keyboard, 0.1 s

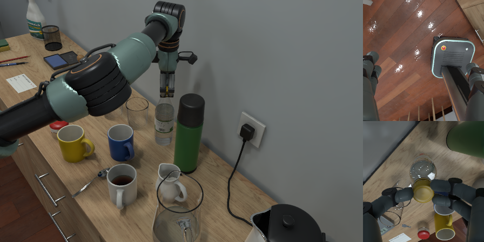R -8 547 793, 1 100 0, 4 0 -100, 23, tips 0 -22 129, 12 17 129, -12 19 130. L -965 615 746, 0 100 0, 100 0 -6, 126, tips 0 75 145, 12 -74 147, -12 -74 147. Camera 755, 4 64 77, 100 -7 0

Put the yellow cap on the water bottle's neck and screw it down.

R> e11 x15
